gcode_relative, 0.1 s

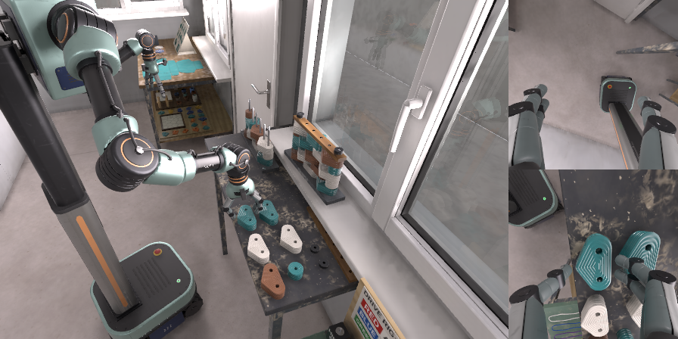R 315 -481 46, 10 -4 -99, 92 -38 10, 63, tips 0 -40 145, 12 40 147, -12 39 146. L 424 326 177, 0 0 -100, 0 -100 0, 126, tips 0 75 145, 12 -74 147, -12 -74 147. Base. Camera -112 -1030 782, 51 59 -62, 76 -65 0

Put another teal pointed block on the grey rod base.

T1 G91 G1 X-0.5 Y-0.8 Z-2.2 A0.0 B0.0 C0.0 S62.9
